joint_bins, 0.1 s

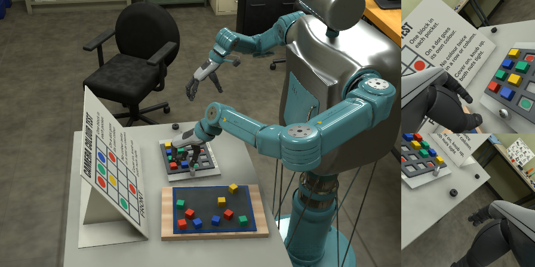R joints -3 51 11 144 44 -93 34, 353 -323 78, -11 0 -99, 99 0 -11, 96, tips 15 -12 123, 21 106 124, 4 106 125. L joints 97 29 -102 101 55 -57 61, 540 52 87, -1 0 -100, -91 41 1, 13, tips 15 -27 124, 15 -67 126, 6 -43 73. Torso joints 301. Base. Camera 837 1112 1024, -25 -76 -60, -95 30 2

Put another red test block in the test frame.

128 128 128 128 128 128 128 255 128 128 128 128 128 128 128 128 128 130 141 126 126 145 142 95 36 128 128 128 128 128 128 128 128 128 128 128 128 128
